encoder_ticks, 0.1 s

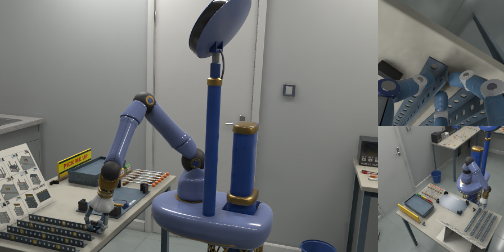R joints -28 36 39 116 -58 42 15, 335 355 23, 26 0 -97, -2 100 0, 20, tips 0 -18 147, 16 10 146, -16 9 147. Torso joints 529. Base. Camera -469 1615 738, 32 -93 -20, -94 -33 3
1735,2461,2494,3368,1384,2525,2223,20,0,-18,147,16,10,146,-16,9,147,529,0,0,2048

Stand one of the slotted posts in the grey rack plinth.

1735,2460,2493,3368,1383,2524,2223,11,0,-13,147,13,8,146,-11,6,147,529,0,0,2048
